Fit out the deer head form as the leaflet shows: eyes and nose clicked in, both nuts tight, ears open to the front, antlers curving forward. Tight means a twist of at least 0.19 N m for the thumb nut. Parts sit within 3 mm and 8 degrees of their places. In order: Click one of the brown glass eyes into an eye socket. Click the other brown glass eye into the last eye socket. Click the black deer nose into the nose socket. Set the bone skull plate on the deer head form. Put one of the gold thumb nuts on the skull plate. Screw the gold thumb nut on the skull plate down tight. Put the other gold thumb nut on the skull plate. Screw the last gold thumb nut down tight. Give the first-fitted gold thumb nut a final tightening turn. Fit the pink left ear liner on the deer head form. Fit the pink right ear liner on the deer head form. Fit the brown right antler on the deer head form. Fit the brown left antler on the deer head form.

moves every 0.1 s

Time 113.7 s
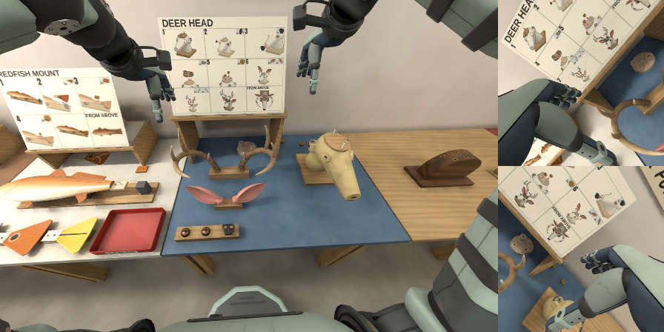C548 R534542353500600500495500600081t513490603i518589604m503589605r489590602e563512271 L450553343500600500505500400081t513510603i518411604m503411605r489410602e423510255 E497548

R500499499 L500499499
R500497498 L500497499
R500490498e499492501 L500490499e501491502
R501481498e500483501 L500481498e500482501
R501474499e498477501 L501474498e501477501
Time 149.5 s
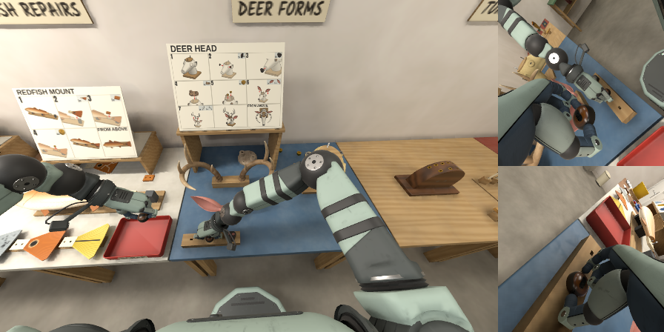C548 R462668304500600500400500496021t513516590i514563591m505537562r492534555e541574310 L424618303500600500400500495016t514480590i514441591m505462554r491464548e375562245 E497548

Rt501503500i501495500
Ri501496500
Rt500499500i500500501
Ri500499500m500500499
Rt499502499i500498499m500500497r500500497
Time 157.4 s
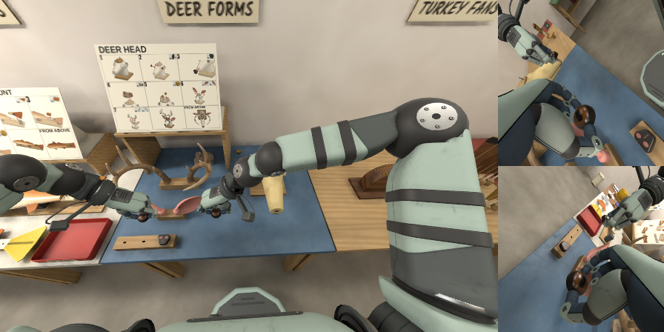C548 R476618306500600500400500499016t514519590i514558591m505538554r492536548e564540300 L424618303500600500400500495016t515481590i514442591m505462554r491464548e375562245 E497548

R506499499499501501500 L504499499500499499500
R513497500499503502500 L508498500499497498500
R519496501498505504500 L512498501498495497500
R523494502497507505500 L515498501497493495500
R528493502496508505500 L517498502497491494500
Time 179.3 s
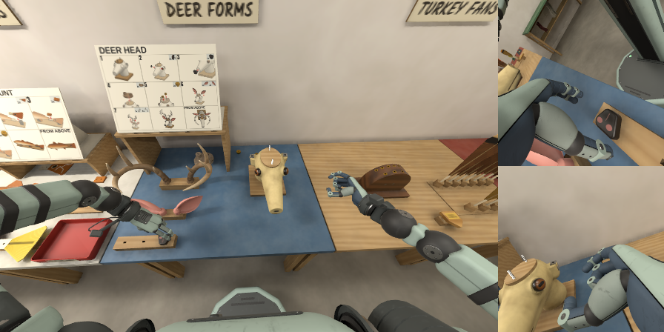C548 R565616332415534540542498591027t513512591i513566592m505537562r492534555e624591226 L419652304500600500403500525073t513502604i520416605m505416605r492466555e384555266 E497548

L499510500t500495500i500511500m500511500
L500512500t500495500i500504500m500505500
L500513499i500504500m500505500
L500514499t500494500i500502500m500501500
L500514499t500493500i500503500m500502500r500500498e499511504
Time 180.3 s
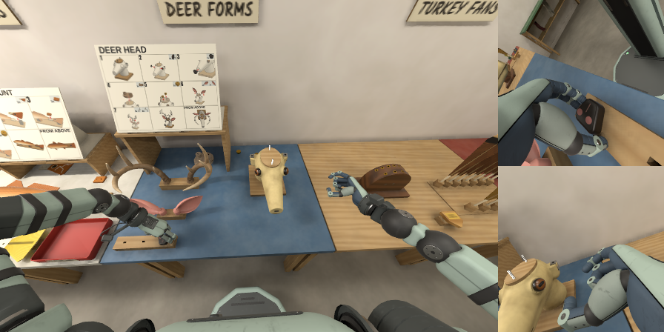C548 R565616332415534540542498591027t513512591i513566592m505537562r492534555e624591226 L419664304500600500403500526054t512494604i519427605m505427605r492466555e385562271 E497548

hold
hold
Lt500498500i500502500m500502500
Lt500495500i500505500m500505500
hold
Lt500495500i501505500m500505500
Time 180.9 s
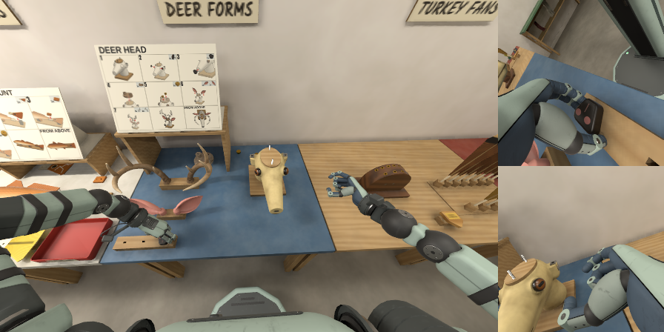C548 R566616332415534540542498591027t513512591i513566592m505537562r492534555e624591226 L419664304500600500403500526047t513490605i519431605m505431605r492466555e385562271 E497548

Lt500496500i501505500m500505500
Lt500496500i500505500m500505500
Lt500501500i500502500m500502500
Lt501490499i499504500m500504499r500500499
Lt502479496i499509499m500509498r500500497
Lt502470492i499513497m500513496
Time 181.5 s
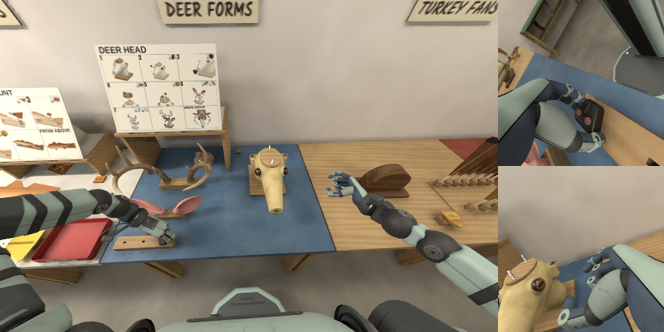C548 R565616332415534540542498591027t513512591i513566592m505537562r492534555e624591226 L419664304500600500403500526040t513487604i520435606m505434605r492466554e385562271 E497548

Li499514497
Lt502471492i498516497m499515496r500500498
Li498516497r500500498
Lr500500498
Lr500500498
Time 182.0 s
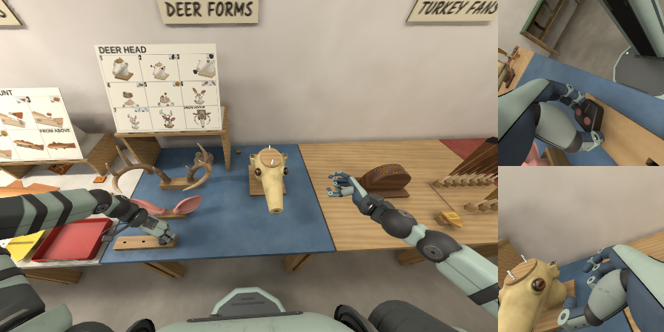C548 R565616332415534540542498591027t513512591i513566592m505537562r492534555e624591226 L419664304500600500403500526038t512486604i520436605m504435605r492466550e385562271 E497548

hold
Lr500499498
hold
L500498499
L500496499r500499498
L500494499
L500493499
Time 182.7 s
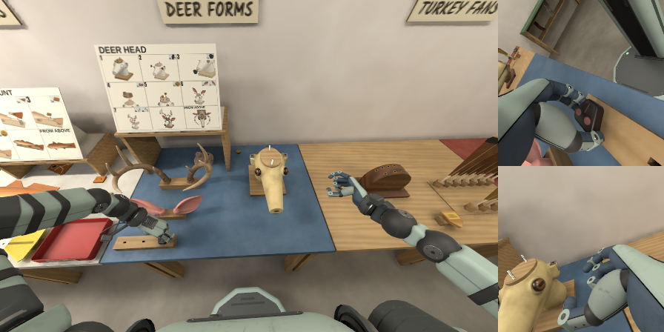C548 R565616332415534540542498591027t513512591i513566592m505537562r492534555e624591226 L419663304500600500403500526038t512486604i520436605m504435605r492464547e384561270 E497548

L500491499
L500491500
L500491499
L500491499
L500491499
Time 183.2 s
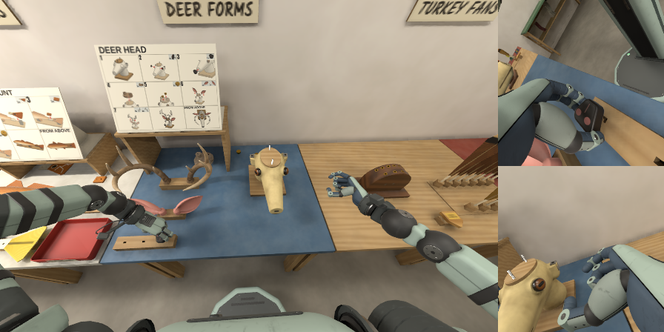C548 R566616332415534540542498591027t513512591i513566592m505537562r492534555e624591226 L419658304500600500403500525038t512486604i520436605m504435605r492464547e384559269 E497548

L499492499
L499494499
L500495499
hold
hold
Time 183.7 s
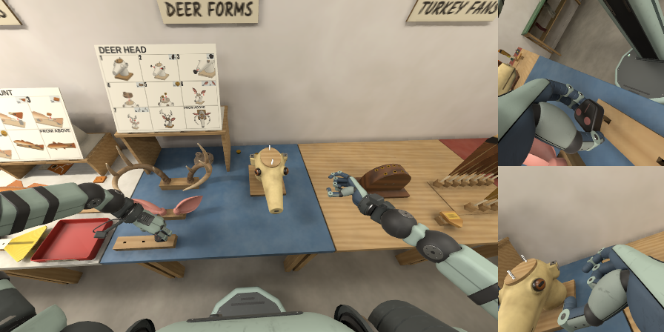C548 R565616332415534540542498591027t513512591i513566592m505537562r492534555e624591226 L419656304500600500403500526038t512486604i520436605m504435605r492464547e384557268 E497548

hold
Le497504497
Le494511494
Re501497502 Le492515492
Le492516493
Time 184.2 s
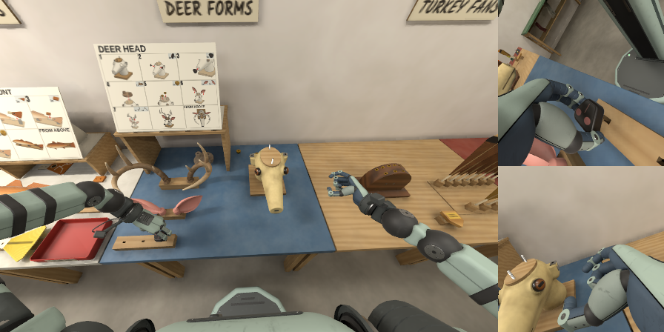C548 R565615332415534540542498591027t513512591i513566592m505537562r492534555e624590226 L419655304500600500403500525038t512486604i520436605m504435605r492464547e382560265 E497548

Le493516494
Le494516495
Le495516496
L500499499e496514496
Le495514496
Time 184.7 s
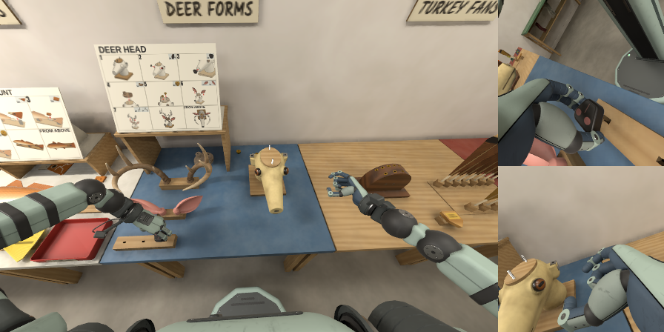C548 R566615332415534540542498591027t513512591i513566592m505537562r492534555e624589226 L419655304500600500403500526038t512486604i520436605m504435605r492464547e379568262 E497548

Le497514497
Le498512498
L503496498
L507491498
L512486498501500500500
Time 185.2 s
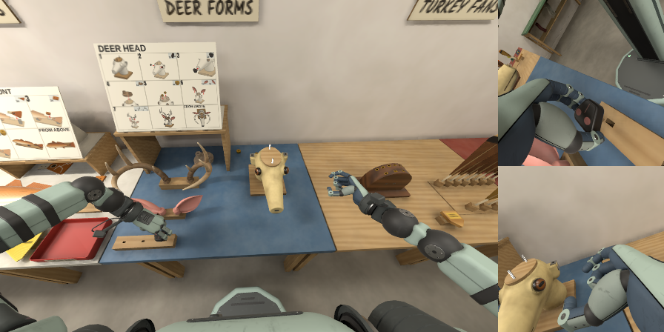C548 R566615332415534540542498591027t513512591i513566592m505537562r492534555e624589226 L421653304500600500403500525038t512486604i520436605m504435605r492464547e378572261 E497548

L517483497
L524484498502500500500
L529487499503500500500
L533491500504500500500
L534495501505500500500
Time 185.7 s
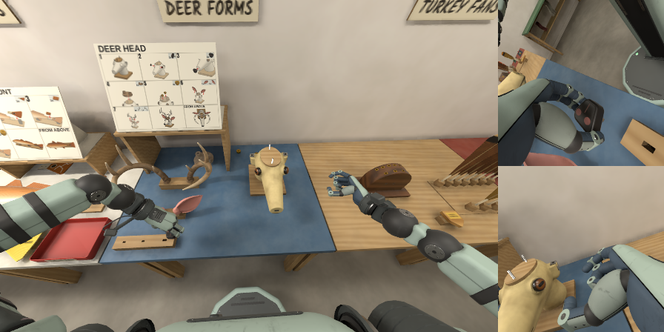C548 R565615332415534540542498591027t513512591i513566592m505537562r492534555e624589226 L435646304500600505403498525038t512486604i520436605m504435605r492464547e378570261 E497548

L535498501506500500500e503503510
Re500499501 L536498501506500500500
L534498502507500500500
L533498502507500500500
L534498503507500499500
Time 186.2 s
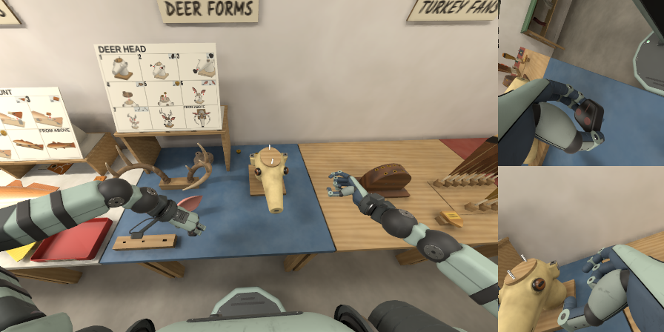C548 R565616332415534540542498591027t513512591i513566592m505537562r492534555e624590226 L453646306499599516403495525038t512486604i520436605m504435605r492464547e381572267 E497548

L534499502506500499500
L534500502506500500500
L536500502506500500500
L536498501506500500500
L535497501507500500500
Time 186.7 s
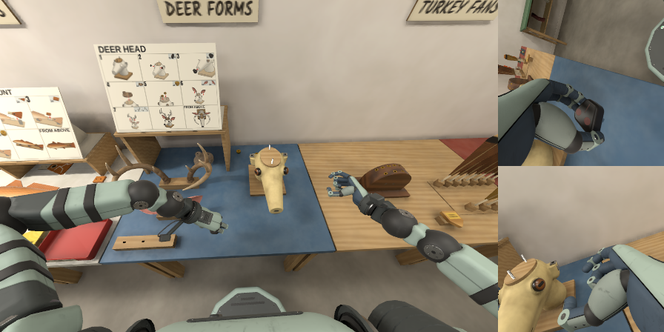C548 R565616332415534540542498591027t513512591i513566592m505537562r492534555e624590226 L469646307499597525403493524038t512486604i520436605m504435605r492464547e388571279 E497548

L534497501507500500500
L533498501508500500500e524503524
L529498499509500500500
L523498497511500500500
L518498495513500500500
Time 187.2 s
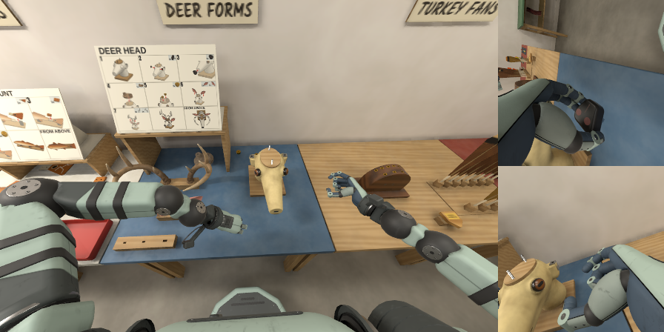C548 R565617332415534540542498591027t513512591i513566592m505537562r492534555e624590226 L486646308498591542403488522038t512486604i520436605m504435605r492464547e399572289 E497548

L515497495514500501500
L514498495514500501500
L514498495514500501500
L515497495514500500500
L515497495515500500500
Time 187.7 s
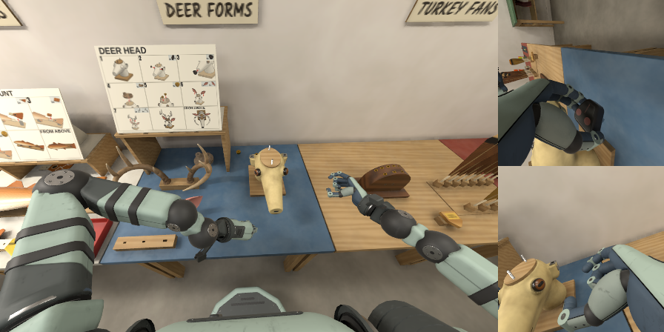C548 R565617332415534540542498591027t513512591i513566592m505537562r492534555e624590226 L494644306497577563403482518038t512486604i520436605m504435605r492464547e408573296 E497548

L515497495515500501500
L515497494514500501500
L515497495514500501500
L514498495514500500500
L511498496512500500500
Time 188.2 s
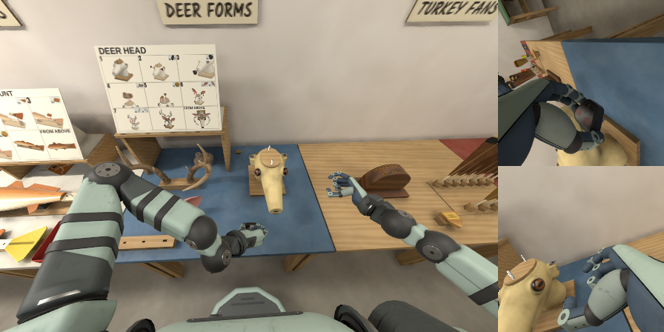C548 R565617332415534540542498591027t513512591i513566592m505537562r492534555e624590226 L502643305497559581404477513038t512486604i520436605m504435605r492464547e424575303 E497548

L507500496509500501500e534505508
L506501496507500501500e538517507
L511498495507501499500e533539503
L518494492506503497500e508568492
L514494495506502497500e483590476
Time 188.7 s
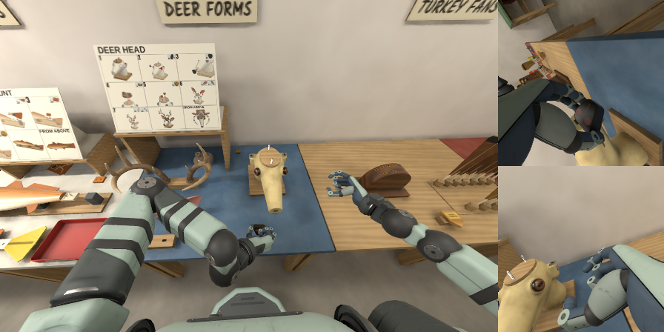C548 R565616332415534540542498591027t513512591i513566592m505537562r492534555e623590226 L509640302501549587404477514038t512486604i520436605m504436605r492464547e437591305 E497548

L497500503506497501500e472590462
L491502505506496503500
L497501501505498503500
L505499498505500501500
L511498498508500500500e517491509
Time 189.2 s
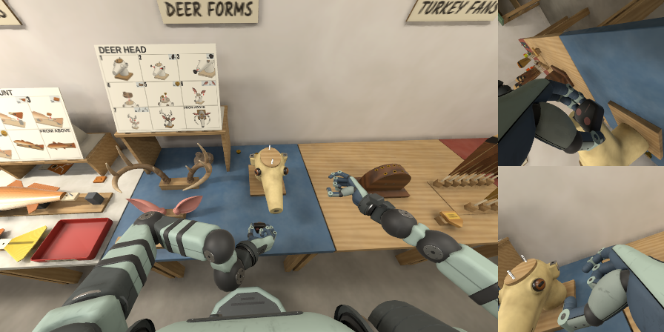C548 R565616332415534540542498591027t513512591i513566592m505537562r492534555e624590226 L509641304496540591404473508038t512486604i520436605m504436605r492464547e432616294 E497548

L515497498512500500500e524485513
L516497498514500501500e528487511
L516497498514500501500e530488509
L516497498514500500500e531486508
L517497498514500500500e531486507
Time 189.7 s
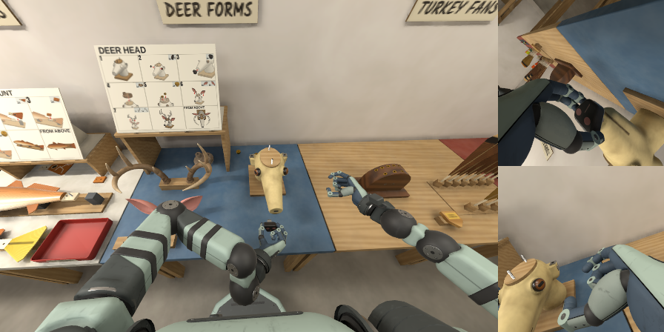C548 R565616332415534540542498591027t513512591i513566592m505537562r492534555e624590226 L518639304496517598404472501038t512486604i520436605m504436605r492464547e446609299 E497548

L516497499513501501500e530485505
L514498499512501501500e527485503
L510498499509500500500e521488502
L507498499506500500500i497516496m501514496r500499500
L503498499503500500500
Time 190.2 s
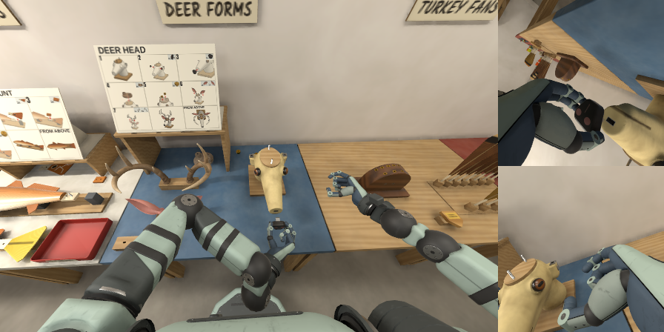C548 R565616332415534540542498591027t513512591i513566592m505537562r492534555e624590226 L524637304496500600404471496038t512486604i519436605m505436605r492464547e458604300 E497548

R499499499 Le504496501
hold
hold
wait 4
L498499499
hold
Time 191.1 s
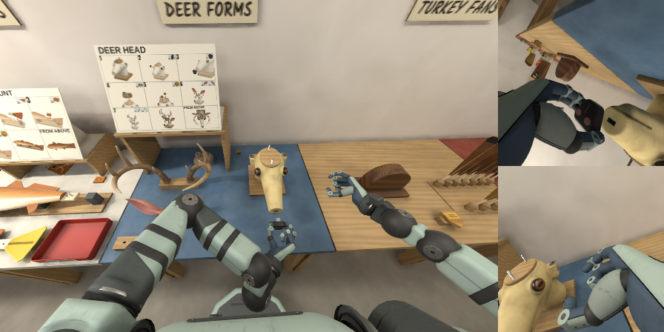C548 R565616332415534540542498591027t513512591i513566592m505537562r492534555e624590226 L524638304496500600404471496038t512486605i519436605m505436605r492463547e458603300 E497548

hold
hold
L499500501
L499500503
L498499506
L497499508
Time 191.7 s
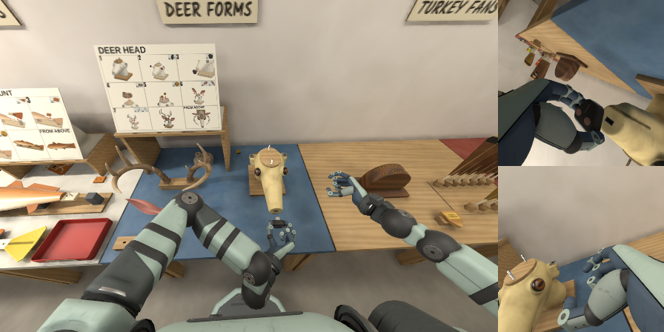C548 R565616332415534540542498591027t513512591i513566592m505537562r492534555e624590226 L524638306496500600404471496038t512486605i519436605m505436605r492463547e458601301 E497548

L497500509500499499500
L498500507
L499500505
L499499504
hold
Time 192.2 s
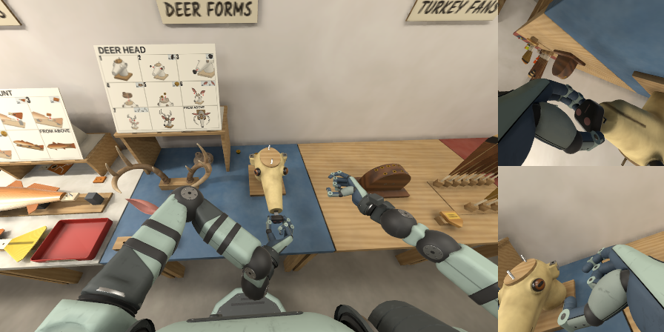C548 R565616332415534540542498591027t513512591i513566592m505537562r492534555e624590226 L523638310495500600404472496038t512486605i519436605m505436605r492463547e459597302 E497548

hold
L499500499
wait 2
L500499499
hold
L500499500
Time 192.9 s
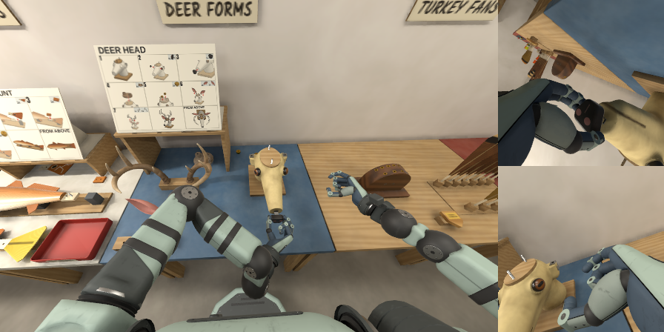C548 R565616332415534540542498591027t513512591i513566592m505537562r492534555e624590226 L523638310495500600404472496038t512486605i519436605m505436605r492463547e459596302 E497548

L500499501
L499499502t502471492i499515497
L499499502
L499499502
L499499502
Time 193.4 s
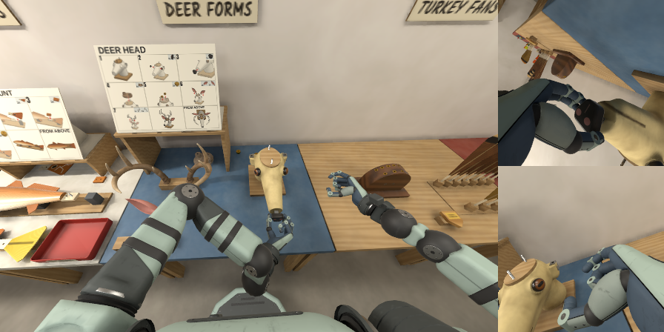C548 R565616332415534540542498591027t513512591i513566592m505537562r492534555e624590226 L524638311496500600404472496038t512486604i520436605m505436605r492463547e460595303 E497548

L499499503
L499500504
L499500504
L499500505
L500500504
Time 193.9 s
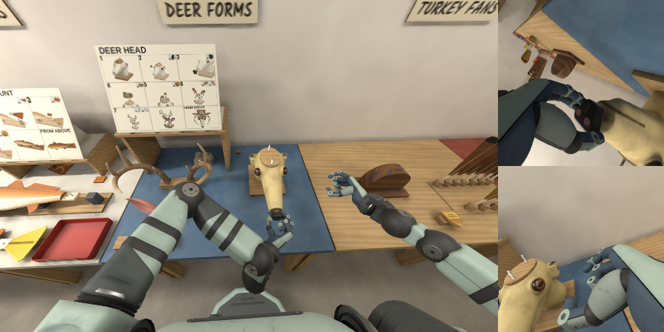C548 R565616332415534540542498591027t513512591i513566592m505537562r492534555e624590227 L524638313496500600404472496038t512487605i520436605m505436605r492463547e461593303 E497548

L500500503
hold
hold
hold
L499499503
hold
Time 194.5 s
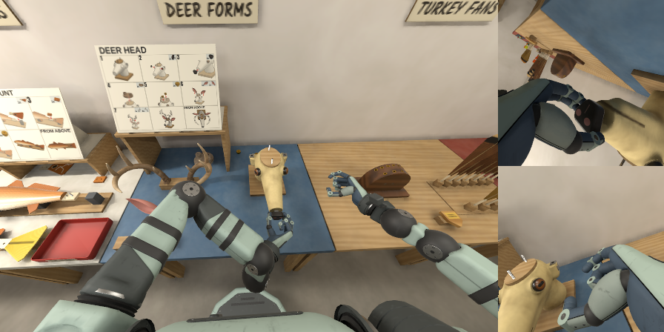C548 R565616332415534540542498591027t513512591i513566592m505537562r492534555e624590227 L524638313496500600404472496038t512487605i520437605m505436605r492463547e461593303 E497548

L499500503
L499500503
L499499504
L499499504
L499499504
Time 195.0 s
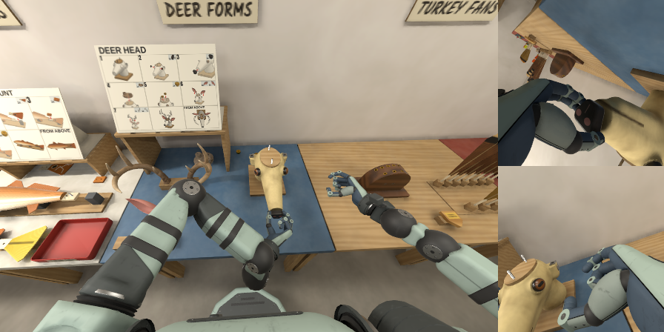C548 R565616332415534540542498591027t513512591i513566592m505537562r492534555e624590226 L524638314495500600404472496038t512487605i520437605m505436605r492463547e461591303 E497548

L499499504
L499499504
L499499503
L499499503
L499499504
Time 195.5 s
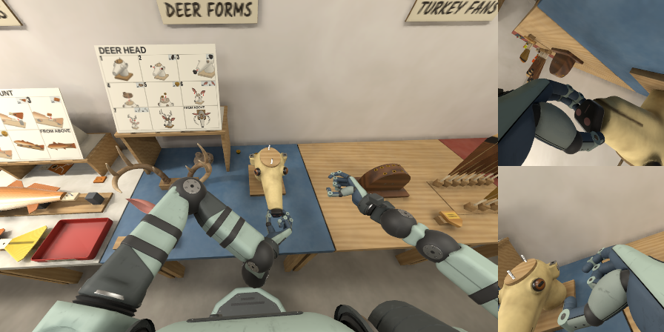C548 R565616332415534540542498591027t513512591i513566592m505537562r492534555e624590227 L524638315496500600404472496038t512487605i520437605m505436605r492463547e462589304 E497548

hold
L499499504
hold
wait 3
L499499505
hold
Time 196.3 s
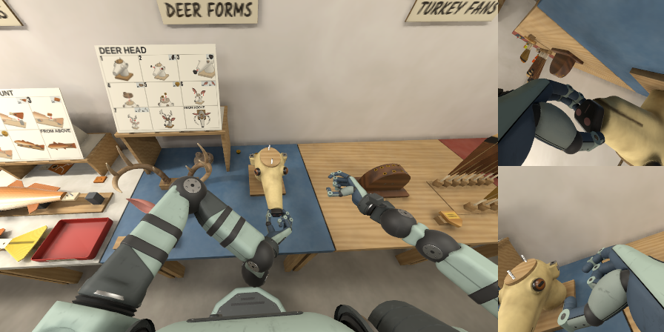C548 R565616332415534540542498591027t513512591i513566592m505537562r492534555e624590227 L524638316496501600404472496038t512487605i520437605m505436605r492463547e463588304 E497548

L499499506
hold
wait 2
Lt502476495i499510498m500509498
L499500505t501481496i499508498m500507498
L499500504t501484497i499506499m500505499
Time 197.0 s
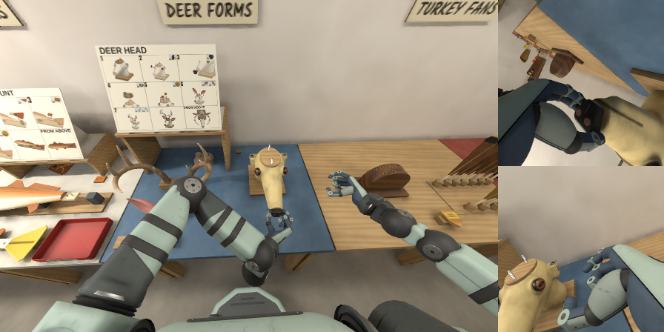C548 R565616332415534540542498591027t513512591i513566592m505537562r492534555e624590227 L524638316496500600404472496038t512488604i520437605m505437605r492463547e463588304 E497548

L499500502t501486498i499505499m500504499
L498499501t501488499i500504500m500503500
L498499500t500489499i500503500m501502500
L499499499t500490499
L499500498t500491499
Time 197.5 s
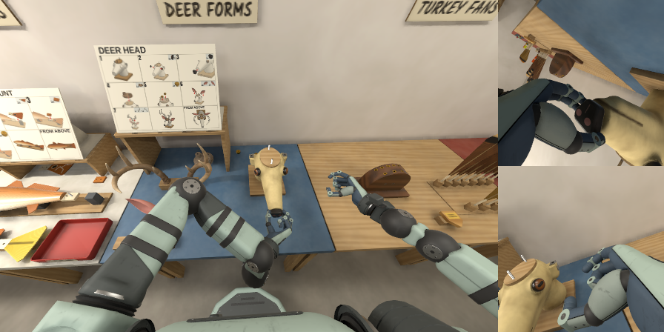C548 R565616332415534540542498591027t513512591i513566592m505537562r492534555e624590226 L524638315496500600404472496040t512488604i520436605m506436605r492463547e462589303 E497548

L499500498r500501501
L500500497t500492499
hold
L499499496i499503500m500502500r500500501
hold
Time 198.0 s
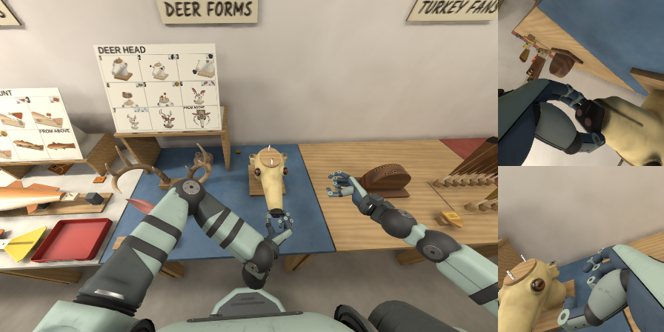C548 R565616332415534540542498591027t513512591i513566592m505537562r492534555e624590226 L524638314495500600404472496040t512488604i520436605m506435606r492464548e461590303 E497548

L500500497
L500500497t501492499m500503499
Lr500501501
Lt501494500i500502500r500500501
Lt500498500i500501500m500501500r500499500
Lt499500500i500499500m500499500r500499499
Lt500501500
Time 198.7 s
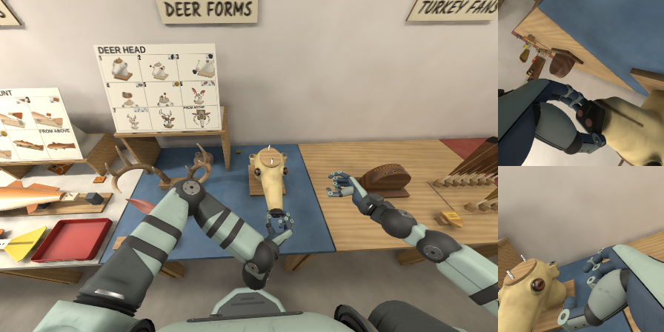C548 R565616332415534540542498591027t513512591i513566592m505537562r492534555e624590226 L524638314495500600404472496042t512490605i520435606m505434606r492464548e461591303 E497548

Li500499500m500498500
Lt500501500i500498500
Lt500503500i500497500m500497500
Lt500506500i500492500m500493500r500501502
Lr500502505
Lt500502500r500502506
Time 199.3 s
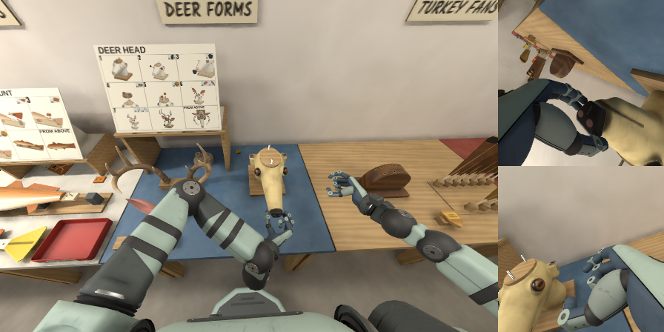C548 R565616332415534540542498591027t513512591i513566592m505537562r492534555e624590226 L524638314495500600404472496054t512495605i520428606m506428606r492465550e461591303 E497548

hold
Lr500500503
hold
Lr500500501
hold
L499499498t501499500m500502500
R498498500500499499500 L499499492t501496500i500503500m500505500
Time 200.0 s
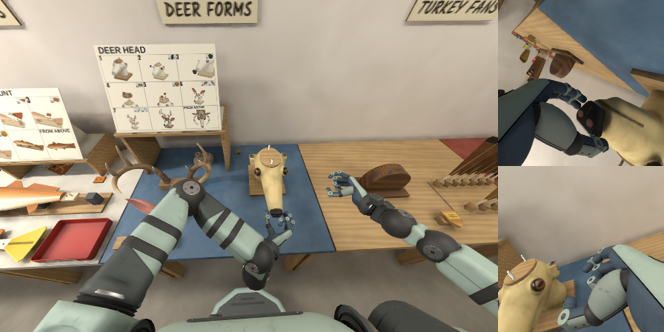C548 R565616332415534540542498591027t513512591i513566592m505537562r492534555e624590226 L524638314495500600404472496056t512495605i520427606m506427606r492466555e461591303 E497548

R498497500500499498500 L499499484
R497495501500498497500 L498499477498500500500t500496500i500503500
R496492501500497496500 L495500475496500500500t500499500i500499500
R495491502500496495500 L488501481491500499500t500495500i500502500m500503499r500500499
R495491502500496495500 L480501490486500499500t500499500i500500499m500500499r500501500e468511499
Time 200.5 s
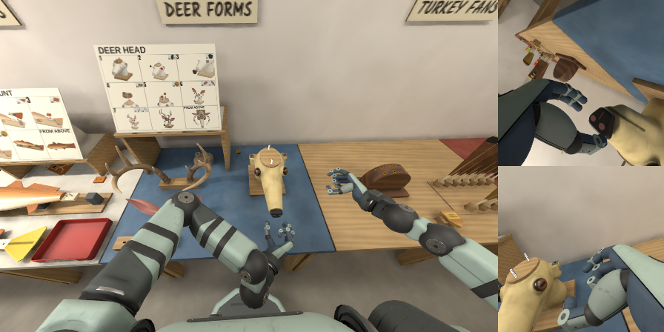C548 R564614333416539537538496592027t513512591i513566592m505537562r492534555e624588228 L522638305495507600404472498047t513491605i520429606m506432605r492466555e454602301 E497548

R495491503500496495500 L475501496483501499500t500499500m500501500
R495491503500496494500 L473502499481501500500t500501500i500501500m500499500r500500501
R496491502500496494500 L473503501480500500500
R496491502500497495500 L474503501480500499500m500499500e450504491
R495491502500497495500 L477501501482500498500e456515484
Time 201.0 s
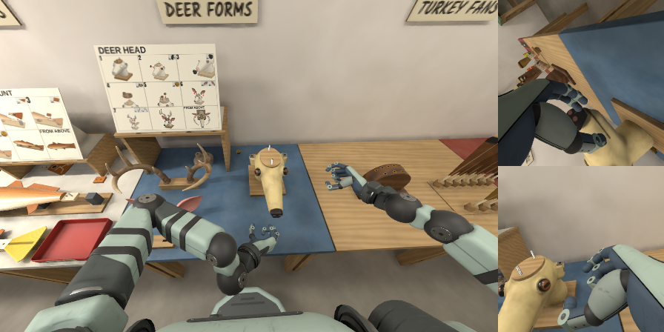C548 R562610334417547531531493595027t513512591i513566592m505537562r492534555e625586232 L509641304496540592404473508046t513490605i520431605m506432605r492466556e431604300 E497548

R495491502501496495500 L478500503483500499500e466512485
R496492502500496495500 L478501504482500500500e470491493
R496492503500496495500 L478501503481500499500
R496491503500496494500 L478502503481500499500
R494489503500496494500 L477502503480500499500
